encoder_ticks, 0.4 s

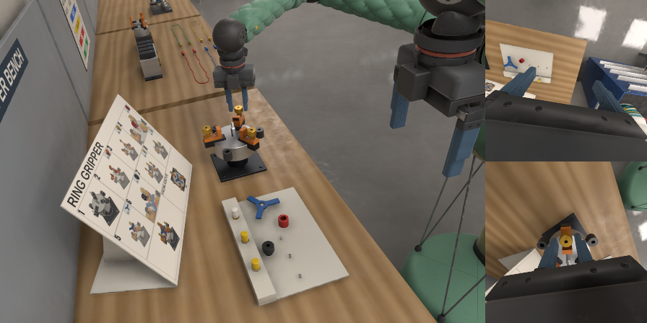R joints 110 50 -105 99 -78 88 156, 800 -294 154, 0 0 -100, -95 32 0, 32. L joints 140 54 -115 109 121 -97 51, 655 301 376, 0 0 -100, 0 100 0, 110. Torso joints 552. Camera 964 657 686, -13 -78 -61, -97 24 -10
3303,2620,852,3178,1165,3054,3819,32,3636,2663,745,3285,3426,939,2623,110,552

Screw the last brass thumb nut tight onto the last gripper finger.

3289,2622,872,3178,1157,3065,3422,32,3636,2663,745,3284,3426,939,2623,110,552
